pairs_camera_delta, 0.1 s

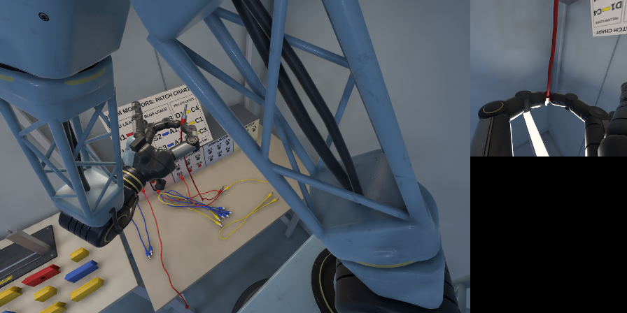R -137 -84 549, 41 -70 59, -91 -30 28, 6, tips 0 -17 158, 30 127 155, 0 12 161, -30 126 156. Camera 952, 0 -67 -75

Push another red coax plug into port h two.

position x=-20 y=-18 z=-55 rotation rx=+0.4 ry=+0.2 rz=+0.1 grip=-6 thumb thumb_x=+0 thumb_y=+16 thumb_z=-10 index index_x=+0 index_y=+0 index_z=+0 middle middle_x=+0 middle_y=-26 middle_z=-18 ring ring_x=+0 ring_y=+0 ring_z=+0
